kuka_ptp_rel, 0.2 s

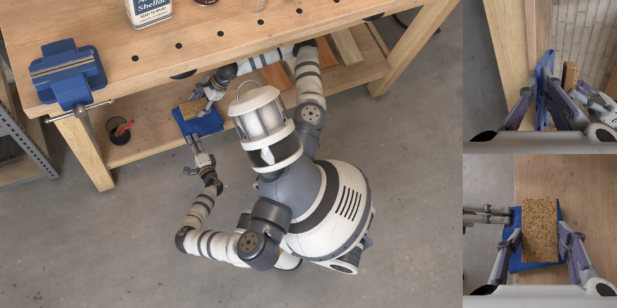R joints 130 74 79 113 83 44 -4, 530 -264 87, 36 35 -87, 69 -72 -1, 61. L joints 95 9 70 85 -53 48 -156, 504 -157 10, 70 -69 -18, 13 -13 98, 7. Torso joints 6. Camera 210 491 1664, 7 -37 -93, -92 -39 8

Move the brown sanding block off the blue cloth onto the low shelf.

R: PTP_REL {A1 1.08, A2 2.57, A3 0.33, A4 -2.37, A5 1.44, A6 0.64, A7 -0.01}
R: GRIP(51.2)
L: GRIP(5.7)
